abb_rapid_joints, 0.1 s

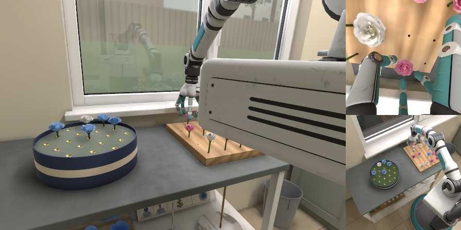R joints 24 68 58 2 52 -56, 702 -273 86, 3 1 -100, 86 51 3, 56, tips 0 -36 147, 113 -37 129, 21 29 147, -21 29 147, -113 -37 129. Torso joints 767. Base. Camera 8 370 347, 76 -59 -28, -61 -79 3
MoveAbsJ [23.6,68.3,58.1,1.6,52.3,-55.5], vmax, fine, tool0;
g_MoveTo 55.8;
Set_thumb [0.0,-35.9,146.6];
Set_index [112.7,-36.8,129.2];
Set_middle [21.2,29.0,146.5];
Set_ring [-21.3,28.8,146.8];
Set_little [-113.1,-37.0,128.9];
Set_torso [766.6];
Set_base [0.0,0.0,0.0];

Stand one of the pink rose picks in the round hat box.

MoveAbsJ [23.5,68.5,58.0,1.6,52.2,-55.5], vmax, fine, tool0;
g_MoveTo 56.0;
Set_thumb [0.0,-36.0,146.6];
Set_index [112.3,-36.5,129.6];
Set_middle [21.4,29.0,146.5];
Set_ring [-21.3,28.6,146.8];
Set_little [-113.3,-36.4,128.8];
